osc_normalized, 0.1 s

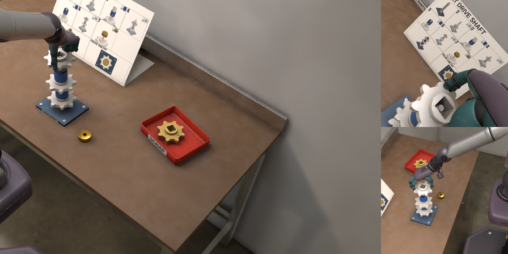R 506 135 236, -1 2 -100, 95 32 0, 75, tips 15 3 124, 24 90 126, 7 96 125, -10 43 56, -22 42 51. Camera -409 -765 1320, 63 28 -73, 54 -83 15

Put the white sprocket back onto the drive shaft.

[0.003, 0.001, -0.009, 0.000, 0.000, 0.000, -0.24, 0.000, 0.000, 0.000, 0.000, 0.000, 0.000, 0.000, 0.000, 0.000, 0.000, 0.000, 0.000, 0.000, 0.000, 0.000]
